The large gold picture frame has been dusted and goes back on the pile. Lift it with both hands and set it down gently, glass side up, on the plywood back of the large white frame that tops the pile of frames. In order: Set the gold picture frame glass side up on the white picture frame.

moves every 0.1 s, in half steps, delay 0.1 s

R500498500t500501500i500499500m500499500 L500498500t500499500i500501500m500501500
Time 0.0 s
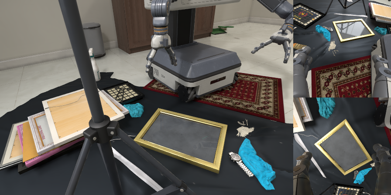C532 R512576445500600501588499548126t500425646i512574647m488574647e519503465 L650577465437561452435491575126t500575645i512426647m488426647e675525509

R499498498500510500500t500509500i500491500m500491500 L495498497503498503500t500491500i500509500m500509500
R493498494500524500500t500512500i500488500m500488500 L485498492511496505500t500488500i500512500m500512500
R486498488499546498500t500511500i500489500m500489500 L475498483522492510500t500489500i500511500m500511500
R482498481499568498500t500508499i500490499m500490499 L463496476533488515500t500492500i500511500m500511500
R477498476499584498500t500507500i500489500m500489500 L454496470541484517500t500493500i500511500m500511500
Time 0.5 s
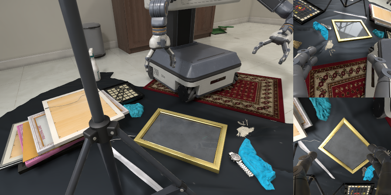C532 R510576442501600500598498517104t500438646i512560647m488560647e516503463 L645577461435564458431475569105t500562646i512440647m488440647e672524503

R476498473499592496500t500506500i500489500m500489500 L449496466546482516500t500494500i500511500m500511500
R474498473499596496500t500506500i500488500m500488500 L447496466548480514500t500494500i500511500m500511500
R474498473499596496500t500507500i500489500m500489500 L449496466548478512500t500494500i500511500m500511500
R474498473499596496500t500508500i500489500m500489500 L449498466548478508500t500493500i500511500m500511500
R474498473500596494500t500508500i500488500m500488500 L447496466546476505500t500492500i500511500m500511500
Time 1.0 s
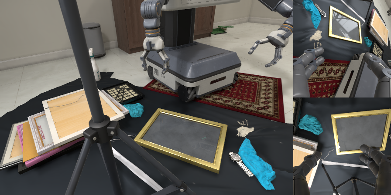C532 R503576435504600498576495435078t500448646i512543647m488543647e509504457 L631577453434571476426444537079t500553646i512456647m488456647e662521487

R474498473500596494500t500509500i500488500m500488500 L447496466547474504500t500491500i500512500m500512500
R475498475501596494500t500509500i500489500m500489500 L447496466545474503500t500491500i500512500m500512500
R475498475502598492500t500509500i500495500m500495500 L447496466543472501500t500491500i500505500m500505500
R474496473502598492500t500510500i500496500m500496500 L446496468544470497500t500491500i500505500m500505500
R474496473502596492500t500511500 L447496466543470494500t500489500
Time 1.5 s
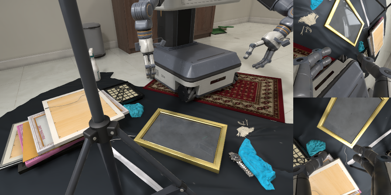C532 R496576428507600495496495400052t500461646i512531647m488531647e502504451 L617577444438578491422438491054t500540646i512469647m488469647e648518471

R476498473502596490500t500507498i500492498m500492498 L447496466541470494500t500497499i500505499m500505499
R476498473502596490500t500503500i500499500m500499500 L446496468539468491500t500487497i500512497m500512497
R474498473504596491500t500506499i500496499m500496499 L446496468538466489500t500497499i500502499m500502499
R474498473504596491500t500502501i500503501m500503501 L446496468536466487500t500488498i500506499m500506499
R474498473503596488500 L447496466536464487500t500501501i500494501m500494501
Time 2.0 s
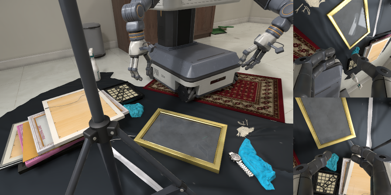C532 R489576420509599492420502440038t500471645i512526646m488526646e495505445 L602576436447585504426456449035t500528644i512476645m488476645e632515456

R475496475503596488500 L447496466533464486500t500502501
R475496475505596489500 L446496468531462483500i500494501m500494501
R476498473505592487500 L446496470529462483500
R475498475503586486500 L450496471525464484500
R480498481502572490500 L459496475518470486500
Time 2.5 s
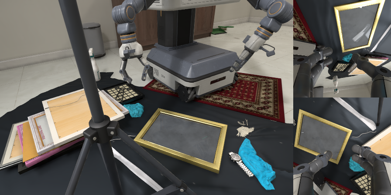C532 R482576413511599488403514521041t500470646i512529647m488529647e487506440 L588576427458590512445485418041t500530645i512471646m488471646e615513443

R487496486504552493500 L471496482513478489500
R494496492503530497500 L484496490508488494500
R499498498500512498500
hold
hold
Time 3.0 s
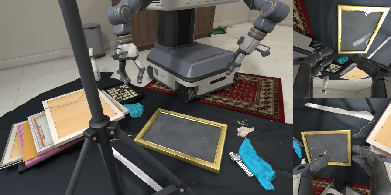C532 R480576411511598487413516546041t500470646i512529647m488529647e485506439 L584576424462591514453494412042t500530645i512471646m488471646e609512439

hold
hold
R500496500
R500494500 L500496502
hold
R501494502
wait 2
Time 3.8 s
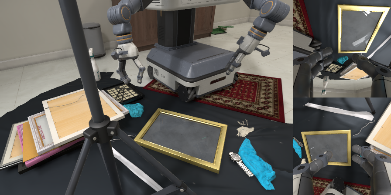C532 R480576411511598487413516546041t500470646i512529647m488529647e485506439 L584576425462591513453493412042t500530645i512471646m488471646e609512440

R500498500 L502498500
R500504500 L502502500
R500512500e500516500 L500512500e500516500
R500520500e502526500 L500522500e500526500
R500528502e501532502 L500530500e500534500
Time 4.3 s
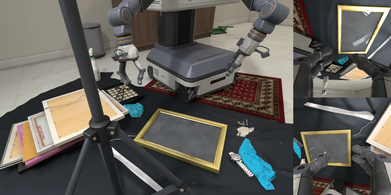C532 R480579411511598487413516546041t500470646i512529647m488529647e485509439 L584579425462591514453493412042t500530645i512471646m488471646e609515440

R501536502e502538500 L500536500e500538500
R502544500e502546500 L500544502e500544500
R500538500e502542500 L500538502e500540500
R500534500e502538500 L502534500e500538500
R500532500e500536500 L502532500e500536500
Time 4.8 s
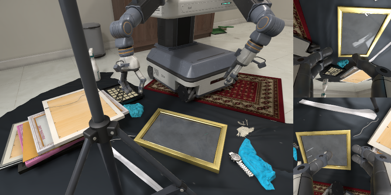C532 R480589411511598487413516546041t500470646i512529647m488529647e485518439 L584589425462591513453493412042t500530645i512471646m488471646e609523440

R500534500e502538500 L500536500e500540500
R500530502e501534502 L500532502e500536500
R500532502e501536502 L500534502e502538500
R500534500e502540500 L500534500e500538500
R500538500e502542500 L500538500e502542499
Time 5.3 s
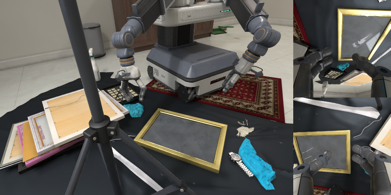C532 R480600411511598487413516546041t500470646i512529647m488529647e485530439 L584600425462591513453493412042t500530645i512471646m488471646e609536440

R502540500e502544500 L500540500e500542500
R502536500e502538500 L500536500e500540500
R500530500e502534500 L500530500e500534500
R500528500e500532500 L502528500e500532500
R500534502e501538502 L502534500e500538500
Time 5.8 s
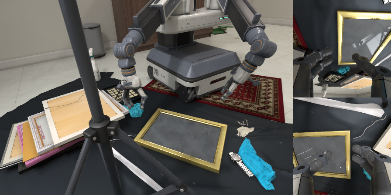C532 R480610411511598487413516546041t500470646i512529647m488529647e485540439 L584610425462591513453493412042t500530645i512471646m488471646e609545440

R500536502e500538500 L500536500e500540500
R500538500e500542502 L500538500e498542500
R500538500e502542500 L500540502e500544500
R500540500e502544500 L500542502e500544500
R500540500e502544500 L500540500e500544500
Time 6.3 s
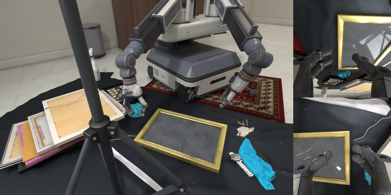C532 R480620411511598487413516546041t500470646i512529647m488529647e485549439 L584620425462591514453493412042t500530645i512471646m488471646e609554440

R500540500e502542500 L500540500e500544498
R500538500e502542500 L500540500e500542500
R500530500e502534500 L500530500e500534500
R500526500e501530502 L500526500e500532500
R502526500e501530502 L500526500e500532500
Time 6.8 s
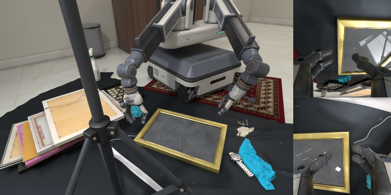C532 R480630411511598487413516546041t500470646i512529647m488529647e485560439 L584630425462591513453493412042t500530645i512471646m488471646e609565440

R502530500e501534502 L500532500e500536500
R500530500e502534500 L500530500e500534500
R500524500e500528500 L500524500e500528500
R500514502e502518500 L500514500e500520500
hold
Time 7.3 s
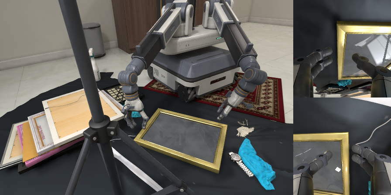C532 R481638411511598487413516546041t500470646i512529647m488529647e485568439 L584638425462591514453493412042t500530645i512471646m488471646e609573440

hold
hold
hold
hold
R503512497 L500514498
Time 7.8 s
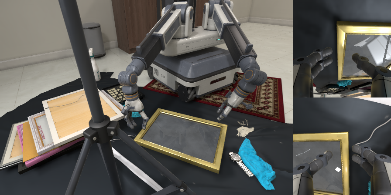C532 R481638411511598487413516546041t500470646i512529647m488529647e485569439 L584638425462591513453493412042t500530645i512471646m488471646e609574440

R503530495 L499530498
R503544497500500502500 L499544498
R500550498 L500550500
R500548500 L500548500
R500538500 L500540498498498500500
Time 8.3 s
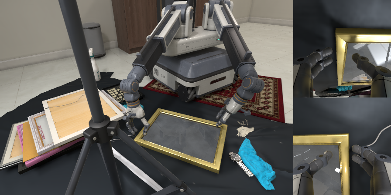C532 R481650410511599487412516546041t500470646i512529647m488529647e486579438 L584650424462591514453493412042t500530645i512471646m488471646e609584439

R500528502 L500528500
R500516500 L500518500
R500508500
hold
hold
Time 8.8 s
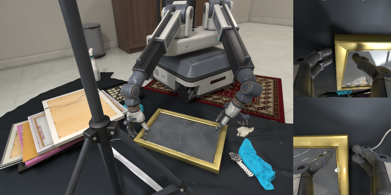C532 R481654411510599487412515546041t500470646i512529647m488528646e486582438 L584653424461591512454492412042t500530645i512471646m488471646e609587439

hold
L501506502t500500501i500500501
Rt500505500i500495500m500497501 L501502502t500497501i500503501m500504500
Rt500506500i500494500m500496501 Lt500496500i500504500
Lt500495500i500505500m500504500
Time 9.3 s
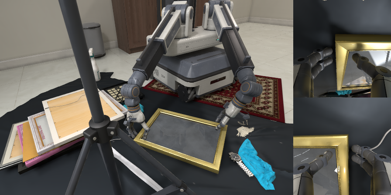C532 R481654411510599487412515546037t500472646i512526647m488528647e486582438 L584653424461591512454492412039t500530646i512473647m488474646e609587439

Rt500506500i500494500m500495500 Lt500495500i500505500m500504500
Rt500506500i500494500m500494500 Lt500495500i500505500m500504500
Rt500506500i500494500 Lt500495500i500505500m500504500
Rt500506500i500499500m500494500 Lt500495500i500501499m500499500
Rt500505500i500499499m500499500 Lt500496500i500501499
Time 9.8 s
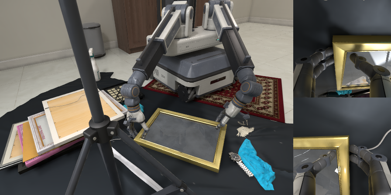C532 R481654410511598486412516546027t500478646i512522648m488523647e485582438 L584653424461591512454492412031t500524645i512476647m488476647e609587439

Rt500506498i500493497m500495498 Lt500496500
Rt500516493i500484494m500486495 Lt500496501i500501500
Rt500526487i500475491m500477491
Rt500529485i500473490m500476491 Lt500496501i500501500
Ri500475490m500477491 Lt500496500i500502499m500501500
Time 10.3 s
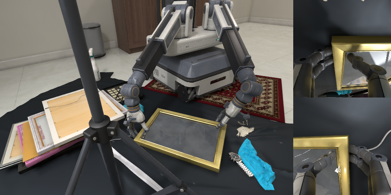C532 R481654410511598486412516546022t500481645i512520646m488521646e485582438 L584653424461591512454492412027t500518645i512473647m488474647e609587439

Lt500495500
Lt500498500
Lt500490496i500511497m500510497
Lt500480490i500520494m500519494
Lt500472484i500527490m500526490
R502504500 Lm500524491
R502498500 L500500502t500474486
R502492500 L500492502
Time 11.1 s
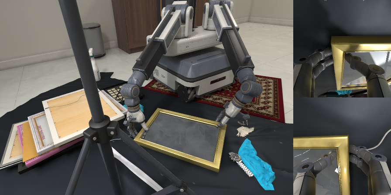C532 R481654410511598486412516546022t500481645i512520646m488521646e485582438 L584653424461591512454492412022t500514644i512475646m488475646e609587439

R500478500 L500478502
R500462500 L500464500
R500450500 L500452498
R502448500 L500450498
Rt500511495i500486495m500488495 L500470502t500492497i500511497m500510497
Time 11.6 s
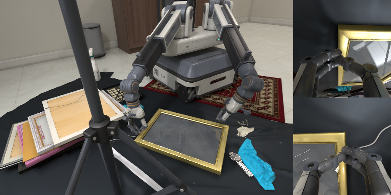C532 R481645410510599487412515546000t500501635i512504641m488505641e486574438 L584644424462592513454493412000t500495635i512492641m488492641e609579439

R500490500t500486510i500508506m500508506 Lt500515511i500492506m500492506
Rt500488510i500505506m500506506 Lt500513511i500495506m500494506
Rt500491508i500503504m500504505 Lt500510508i500497504m500497504
R500496500t500499503i500498501m500498501 L500496500t500502503i500502501m500502501
Rt500504501i500495500m500495500 Li500505500m500505500
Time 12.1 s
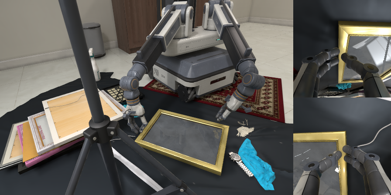C532 R481644410511599487412516546001t500491645i512508647m488510647e486574438 L584643424462592513454493412002t500506645i512488647m488487647e609578440

Rt500492500i500508500m500506500 Lt500511500i500496500m500496500
Rt500482500i500518500m500516500 Lt500520500i500486500m500487500
Rt500478500i500522500m500521500 Lt500523500i500481500m500482500
hold
Li500492500
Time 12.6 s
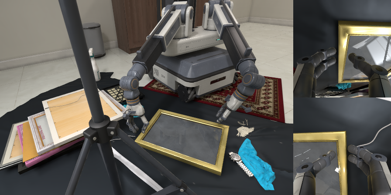C532 R481644410511599487412516546031t500475646i512523647m488523647e486574438 L584643424462592513454493412032t500525646i512476647m488476647e609578440

Rm500503500
hold
hold
R502502499 L503504497498500500500
R506516491496502501500 L507516489497500497500
R507528487495502503500 L508530485497500495500
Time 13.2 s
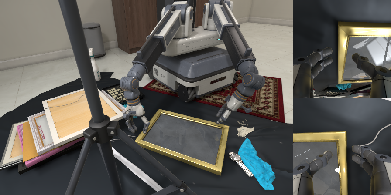C532 R482646410510598486413516546041t500470646i512529647m488529647e487575438 L585645423463592512454492412042t500530646i512471647m488471647e609579439

R504538491 L504540491
R501538496498500501500 L501540496
R500530500 L500532500
R500516500 L500518500
L501508502
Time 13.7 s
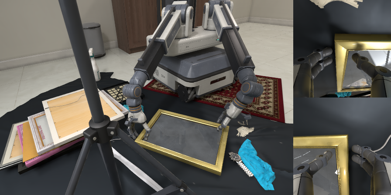C532 R482654408509598484413515546041t500470646i512529647m488528646e487582437 L585653422464592511454492412041t500530645i512471647m488471647e609586437

L501508502
Rm500501501
hold
Rm500502501
Li500499500
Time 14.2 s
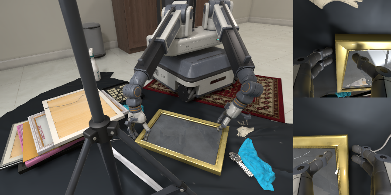C532 R482654408509598484413515546041t500470646i512529647m488528646e487582437 L585653422463592510454492412042t500530645i512471646m488471647e609587438

hold
hold
Rm500502502
hold
hold
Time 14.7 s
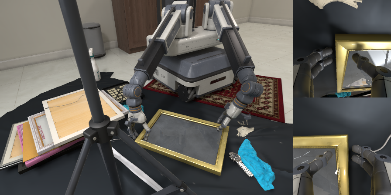C532 R482654408509598484413515546041t500470646i512529647m488528646e487582437 L585653422463592510454491412042t500530645i512471646m488471647e609587438

Rm500503502 Li500499501
hold
hold
hold
hold
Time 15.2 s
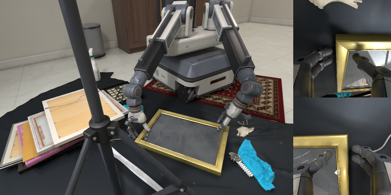C532 R482654408508598484413515546041t500470646i512529647m488528647e488582437 L585653422463592510454492412042t500531645i512472647m488471647e609587438

Rm500504501 Li500498501
Lt500499501
hold
Lt500498500
hold
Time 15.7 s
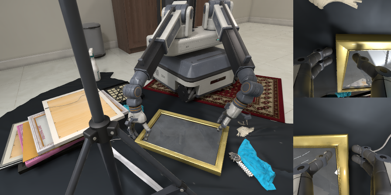C532 R482654408508598484413515546041t500470646i512529647m488529646e488582437 L585653422463593510454492412042t500531646i512471647m488471647e609587438

hold
Rm500504502 Li500498500
hold
hold
hold
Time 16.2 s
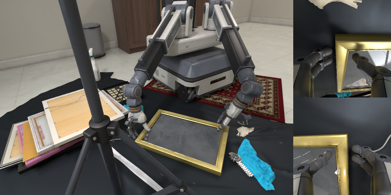C532 R482654408508598484413515546041t500470646i512529647m488528647e488582437 L585653422463592510454492412041t500530645i512471646m488471647e609587438

hold
Rm500505502
hold
hold
hold
